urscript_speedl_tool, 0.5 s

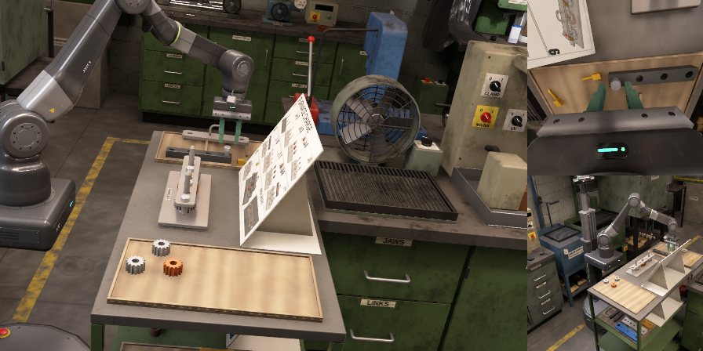R -19 653 1688, 0 100 -1, -100 0 -4, 35. Base. Camera 737, 5 41 91, 99 -13 0

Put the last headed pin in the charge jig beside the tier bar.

speedl(in_tool([-0.007, -0.001, 0.036, 0.00, 0.00, 0.00]), a=5)
rq_move(174)
set_base([0.000, 0.000, 0.000])
